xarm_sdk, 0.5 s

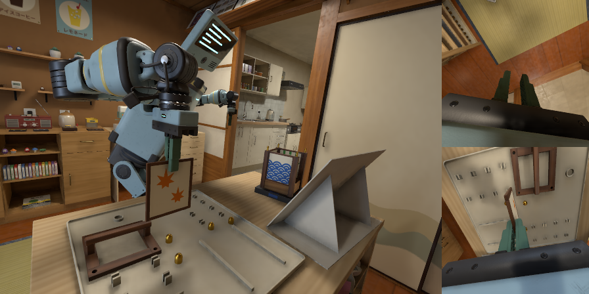R 179 -663 225, 0 -1 -100, -66 75 0, 4. L 380 433 240, 0 0 -100, -1 100 0, 20. Base. Camera 265 -1092 360, 4 98 -19, 100 -2 9
right.set_servo_cartesian([179.4, -663.2, 225.2, -179.7, -0.5, -138.5])
right.set_gripper_position(30)
left.set_servo_cartesian([380.0, 433.5, 239.9, 179.8, 0.0, -179.6])
left.set_gripper_position(153)
base.move(0.0, 0.0, 0.0)

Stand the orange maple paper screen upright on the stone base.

right.set_servo_cartesian([257.5, -558.7, 275.1, -180.0, -0.5, -136.3])
right.set_gripper_position(0)
left.set_servo_cartesian([379.9, 433.6, 239.3, 179.9, 0.0, -179.6])
base.move(-0.1, 0.0, 0.0)
